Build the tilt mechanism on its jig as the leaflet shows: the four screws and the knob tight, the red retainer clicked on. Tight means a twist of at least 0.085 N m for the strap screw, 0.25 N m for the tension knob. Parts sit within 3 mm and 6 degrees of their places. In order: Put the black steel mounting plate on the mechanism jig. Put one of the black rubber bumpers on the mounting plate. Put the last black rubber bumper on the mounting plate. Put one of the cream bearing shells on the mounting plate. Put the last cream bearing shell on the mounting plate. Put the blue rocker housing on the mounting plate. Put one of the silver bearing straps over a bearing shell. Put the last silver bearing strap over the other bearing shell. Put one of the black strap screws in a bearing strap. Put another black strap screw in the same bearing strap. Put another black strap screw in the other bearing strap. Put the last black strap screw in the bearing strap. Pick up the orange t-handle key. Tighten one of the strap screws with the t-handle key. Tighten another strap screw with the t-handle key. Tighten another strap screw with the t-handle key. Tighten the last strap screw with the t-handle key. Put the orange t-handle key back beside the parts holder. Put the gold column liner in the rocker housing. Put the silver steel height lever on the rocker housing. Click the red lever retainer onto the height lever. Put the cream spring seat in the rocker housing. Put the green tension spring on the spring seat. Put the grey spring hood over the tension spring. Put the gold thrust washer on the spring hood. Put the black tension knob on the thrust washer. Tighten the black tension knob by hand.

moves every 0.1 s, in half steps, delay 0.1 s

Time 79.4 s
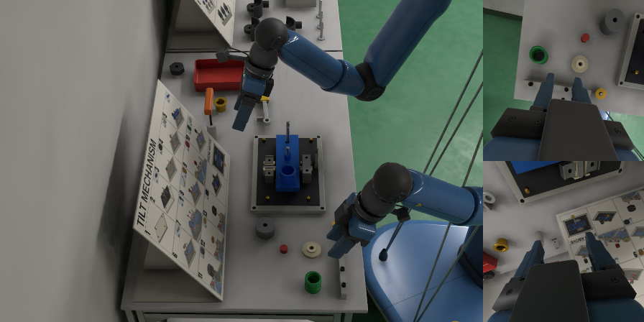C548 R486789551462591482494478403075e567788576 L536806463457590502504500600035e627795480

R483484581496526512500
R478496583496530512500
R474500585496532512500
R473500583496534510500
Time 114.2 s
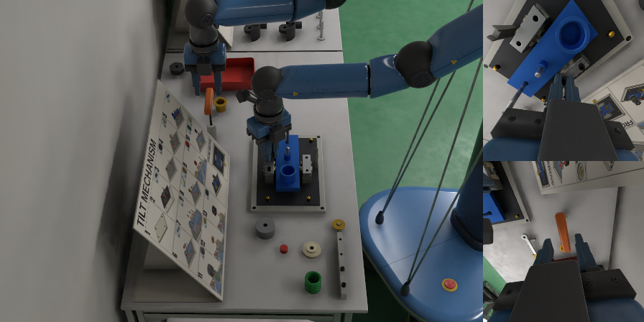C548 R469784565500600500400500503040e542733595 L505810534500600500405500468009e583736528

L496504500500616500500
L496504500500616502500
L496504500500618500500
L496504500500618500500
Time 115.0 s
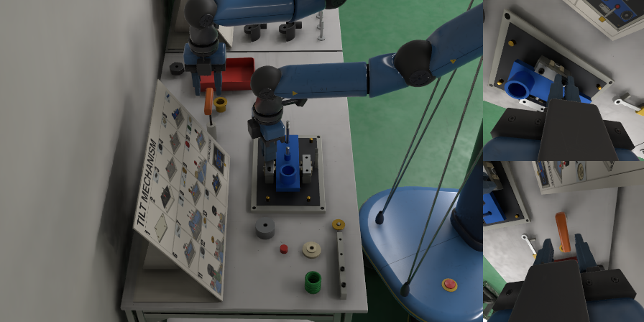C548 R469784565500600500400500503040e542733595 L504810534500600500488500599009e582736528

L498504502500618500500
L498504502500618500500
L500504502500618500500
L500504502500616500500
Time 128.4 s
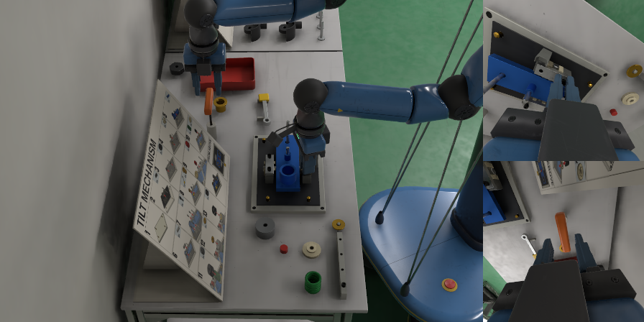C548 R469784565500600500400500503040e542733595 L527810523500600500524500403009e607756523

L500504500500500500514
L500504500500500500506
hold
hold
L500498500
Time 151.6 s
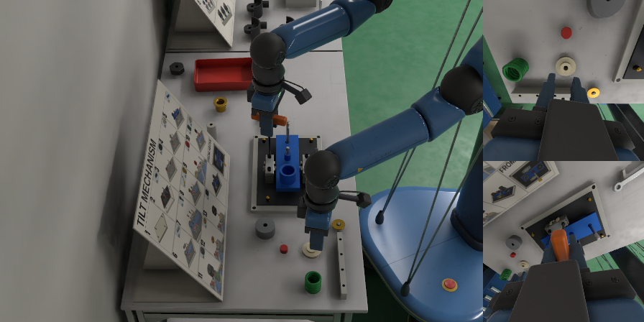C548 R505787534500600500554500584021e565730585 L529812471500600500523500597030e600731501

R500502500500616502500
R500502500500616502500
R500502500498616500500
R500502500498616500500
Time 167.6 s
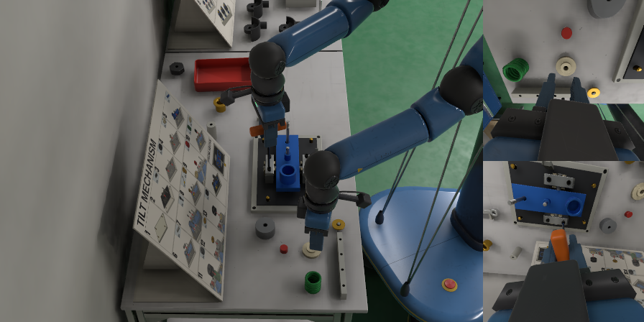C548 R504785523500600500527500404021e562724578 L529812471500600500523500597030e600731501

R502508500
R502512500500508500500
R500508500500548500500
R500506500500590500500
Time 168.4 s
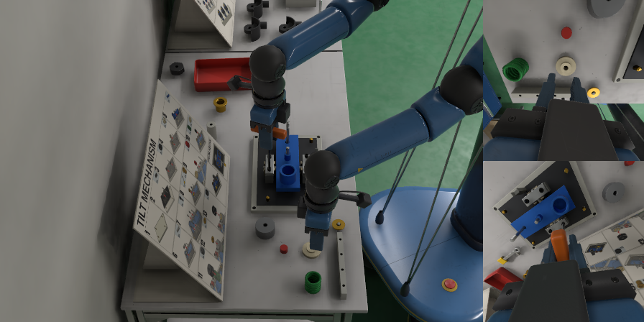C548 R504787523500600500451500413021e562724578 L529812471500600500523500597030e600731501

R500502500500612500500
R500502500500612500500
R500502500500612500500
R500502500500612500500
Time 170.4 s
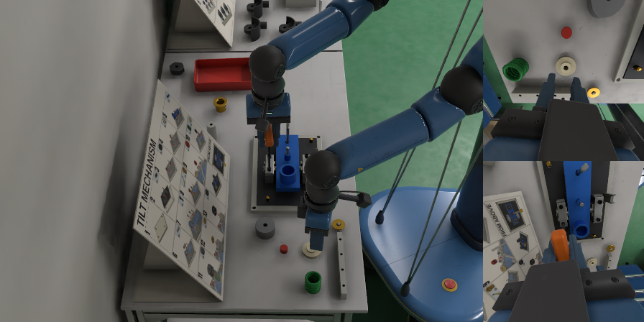C548 R504787523500600500600500491021e562724578 L529812471500600500523500597030e600731501

R500494500500564500500
R500488500500512502500
R502488500500452500500
R502494500500406500500
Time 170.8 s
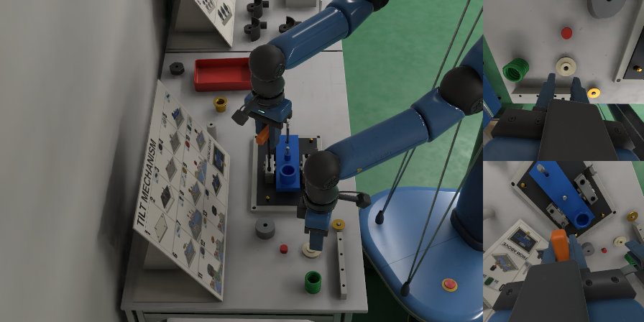C548 R504786523500600500585500447021e562724578 L529812471500600500523500597030e600732501

R502498500500388500500
R500498500500386500500
R500498500500386500500
R500500500500384500500
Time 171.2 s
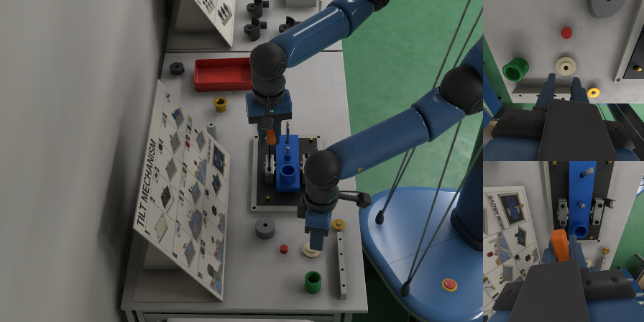C548 R504786523500600500594500534021e562724578 L529812471500600500523500597030e600731501

R500500500500384498500
R502500502500384498500
R500498502500384500500
R500498500500384500500
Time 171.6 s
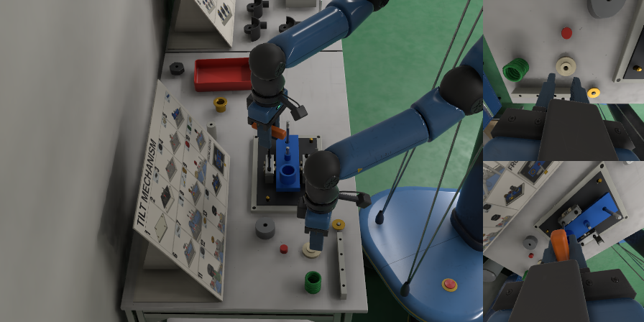C548 R504786523500600500543500590021e562724578 L529812471500600500523500597030e600731501

R500498500500384500500
R502500500500384500500
R502500500500386500500
R500498500500386500500
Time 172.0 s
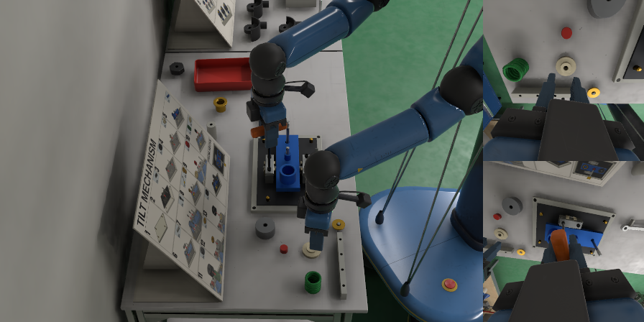C548 R504786523500600500457500590021e562724578 L529812471500600500523500597030e600731501

R500498500500384500500
R500500500500384500500
R500500500500384500500
R500498500500384500500
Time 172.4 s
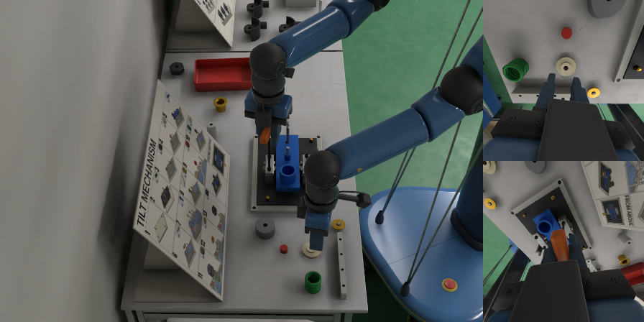C548 R504786523500600500401500512021e562724578 L529812471500600500523500597030e600731501

R502498500500384500500
R502500500500384500500
R500500500500384500500
R500498500500384500500
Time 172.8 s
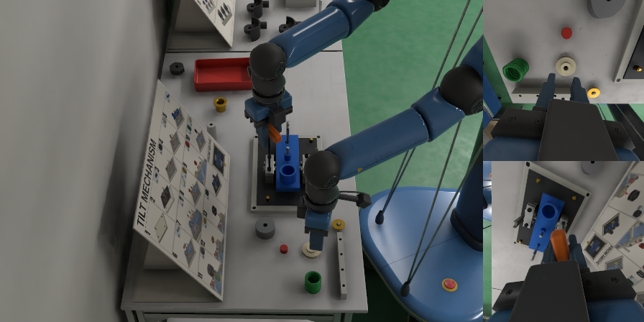C548 R504786523500600500421500439021e562724578 L529812471500600500523500597030e600731501

R500498502500384500500
R500500502500392500500
R500500500500434500500
R500498500500478500500
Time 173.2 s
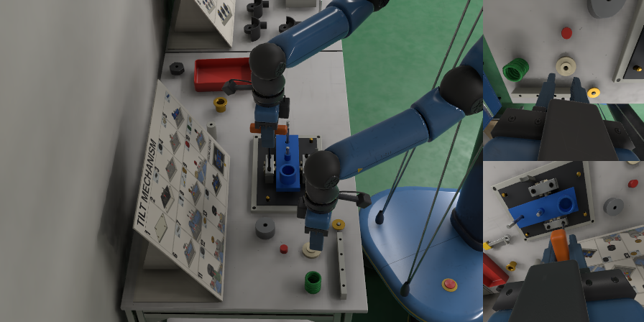C548 R504786523500600500495500400021e562724578 L529812471500600500523500597030e600731501

R502498500
R502500500500500500500
hold
R500506500
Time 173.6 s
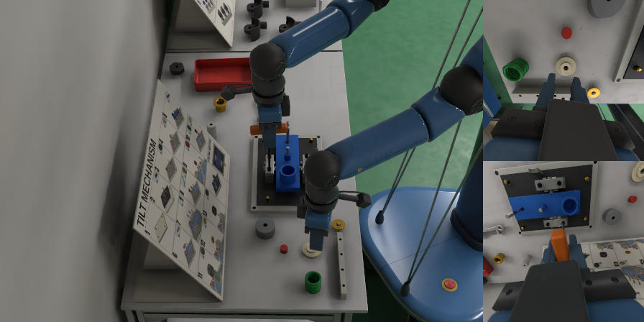C548 R504786523500600500506500400021e562724578 L529812471500600500523500597030e600731501

R500512500500508500500
R502508500500548500500
R502502500500592500500
R502502500500612500500
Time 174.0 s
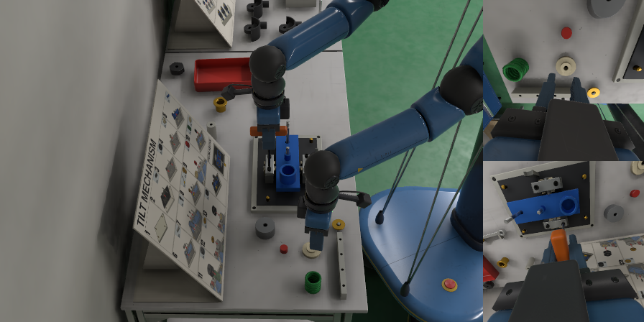C548 R504787523500600501480500402021e562724578 L529812471500600500523500597030e600731501

R500502500500616500500
R500502500500616500500
R500502500500616500500
R500502500500616500500
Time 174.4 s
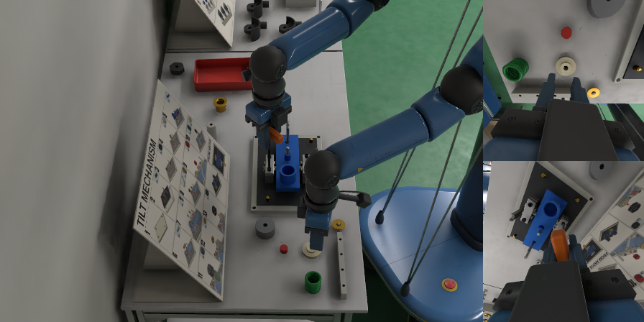C548 R504787523500600501417500444021e562724578 L529812471500600500523500597030e600731501

R500502500498616500500
R502502500498616500500
R502502500500616500500
R500502500500618500500
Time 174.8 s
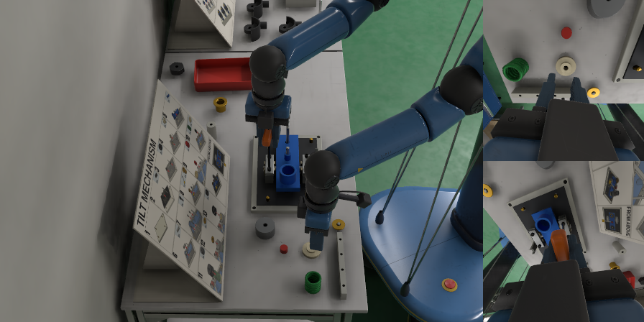C548 R504787523500600500408500540021e562724578 L529812471500600500523500597030e600731501

R500502500500618500500
R500502500500616500500
R500502500500614500500
R500502500498616500500
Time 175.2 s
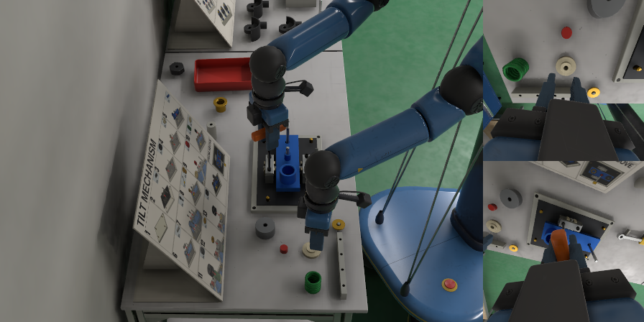C548 R504787523500600501464499593021e562724578 L529812471500600500523500597030e600731501

R502502500498616500500
R502502500500616500500
R500502500500616500500
R500502500500616500500
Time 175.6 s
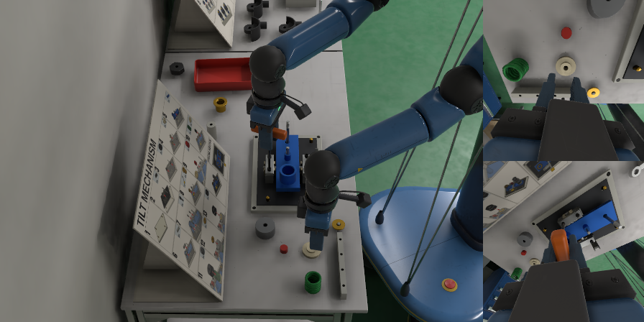C548 R504787523500600500550500587021e562724578 L529812471500600500523500597030e600731501

R500502500500616500500
R502502500500616502500
R502502500500616502500
R500502500500616500500
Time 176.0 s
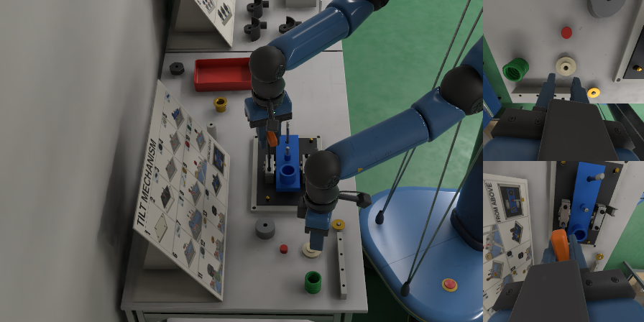C548 R504788523500600501600500504021e562724578 L529812471500600500523500597030e600731501

R500502500498608500500
R500494500500566500500
R500488500500514500500
R502488500500454500500
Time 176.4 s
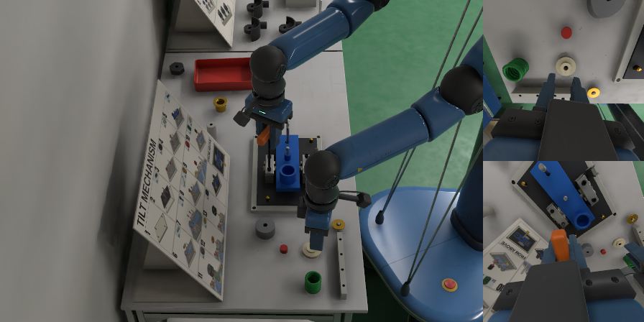C548 R504787523500600501584500446021e562724578 L529812471500600500523500597030e600732501

R502494502500406500500
R502498502500388500500
R500500500500386498500
R500500500500384498500
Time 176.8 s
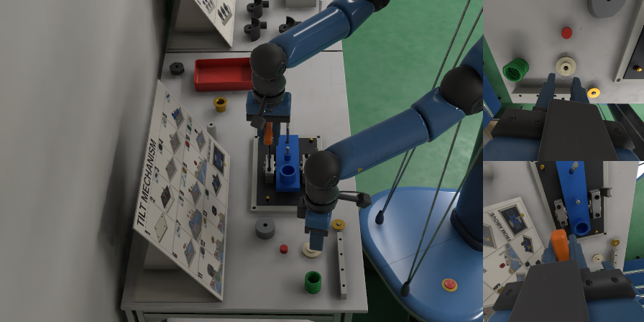C548 R505786523500600500599500512021e562724578 L529812471500600500523500597030e600731501

R500498500500384500500
R500500500500384500500
R502500500500384500500
R502498500500384500500
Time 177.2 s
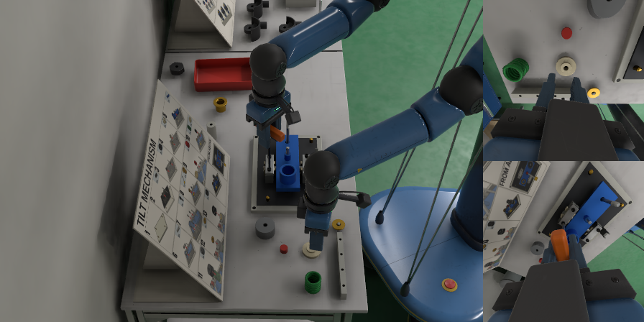C548 R504786523500600501562500578021e562724578 L529812471500600500523500597030e600731501

R500498500500384498500
R500498500500384498500
R500500500500384500500
R500500500500384500500
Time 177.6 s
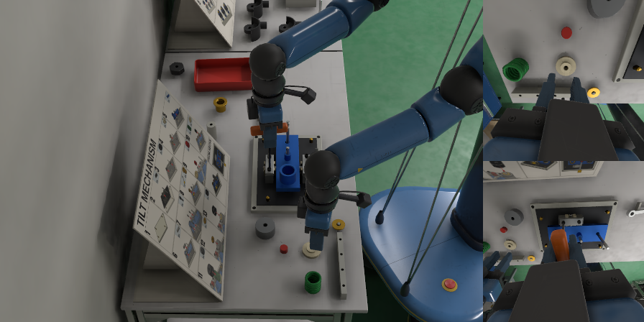C548 R505786523500600500467500594021e562724578 L529812471500600500523500597030e600731501

R500498500500384500500
R502498502500384500500
R502500502500384500500
R500500500500384500500
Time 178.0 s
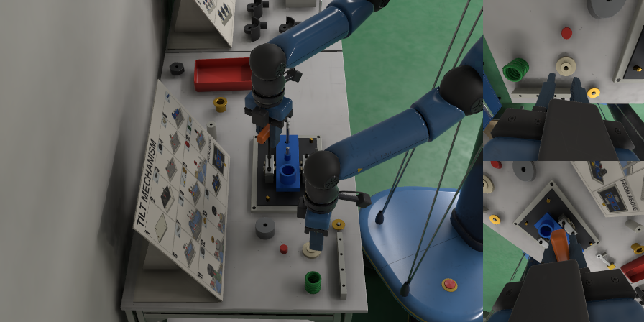C548 R505786523500600500410500544021e562724578 L529812471500600500523500597030e600731501

R500498500500384500500
R500498500500384500500
R500500500500384500500
R500500500500384500500
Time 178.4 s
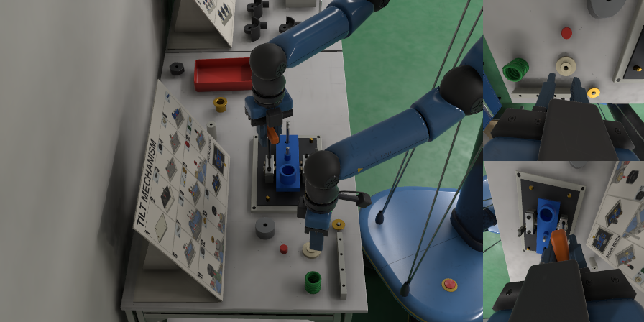C548 R504786523500600500415500448021e562724578 L529812471500600500523500597030e600731501

R502498500500384500500
R502498500500386500500
R500500500500394500500
R500500500500434500500
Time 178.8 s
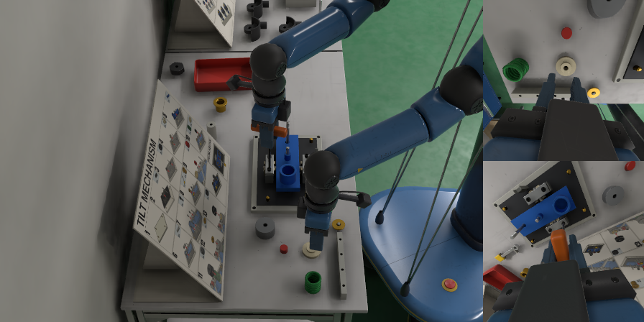C548 R505786523500600500486500401021e562724578 L529812471500600500523500597030e600731501

R500498500500476500500
hold
hold
R500506502
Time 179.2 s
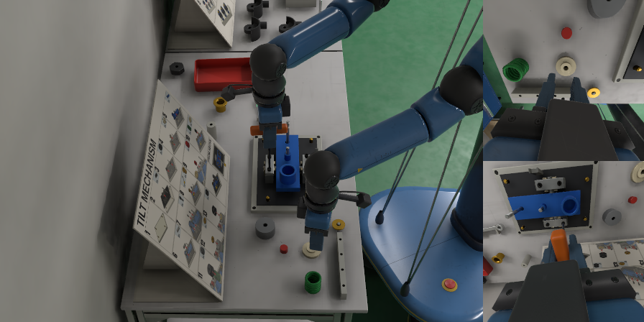C548 R504786523500600500506500400021e562724578 L529812471500600500523500597030e600731501

R500512502500508500500
R500508502500550500500
R500502500500594500500
R500502500500612500500
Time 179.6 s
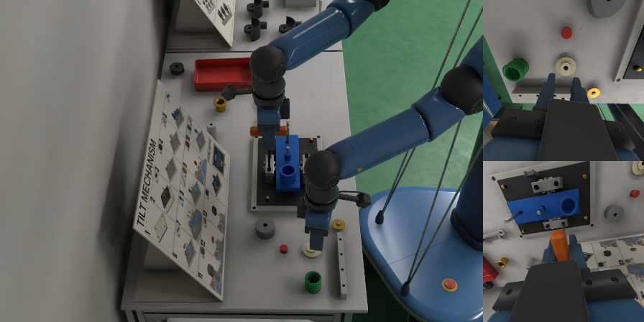C548 R504788523500600500479500402021e562724578 L529812471500600500523500597030e600731501

R500502500500616500500
R500502500500616500500
R500502500500616500500
R500502500500616500500
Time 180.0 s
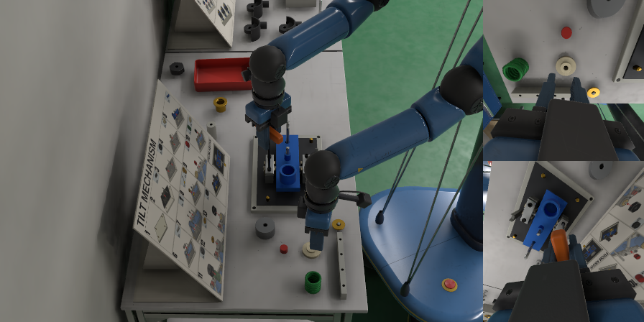C548 R504788523500600500411500454021e562724578 L529812471500600500523500597030e600731501

R500502500500616500500
R500502500500616500500
R500502500500616500500
R500502500500616500500
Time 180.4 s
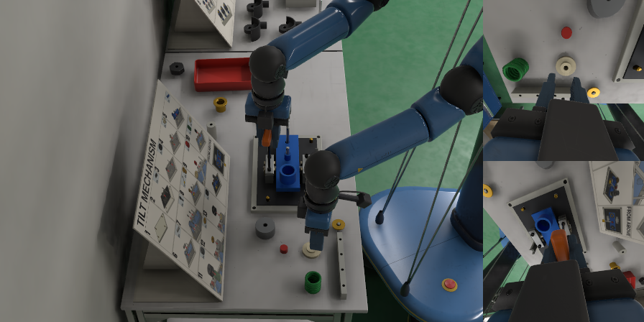C548 R504788523500600500409500540021e562724578 L529812471500600500523500597030e600731501

R500502500500616500500
R500502500500616500500
R500502500500616500500
R502502500500616502500
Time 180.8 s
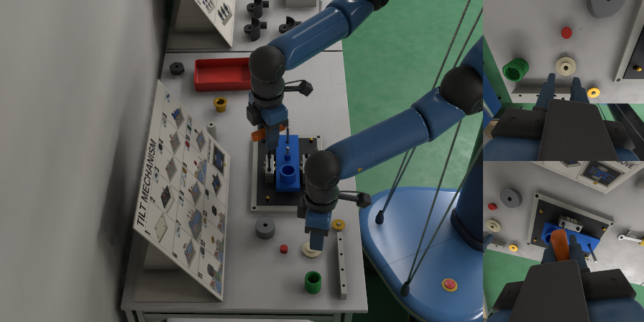C548 R504788523500600500463500593021e562724578 L529812471500600500523500597030e600731501

R502502500500618502500
R500502500500616500500
R500502500500616500500
R500502500500616500500
